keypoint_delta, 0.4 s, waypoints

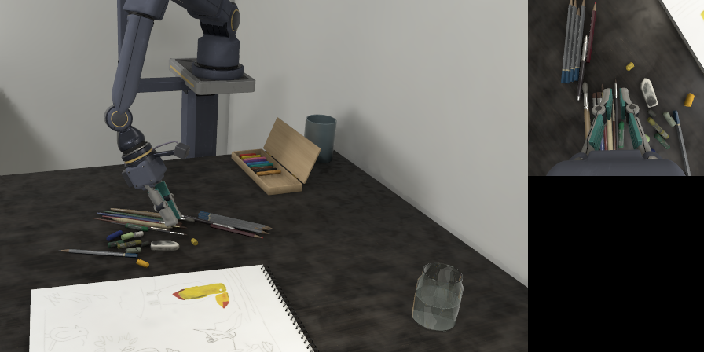R -149 601 1168, 48 87 -9, -19 0 -98, 12. Camera 643, 3 39 92, 100 -7 0

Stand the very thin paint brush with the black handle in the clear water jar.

R511524499499500497498499497
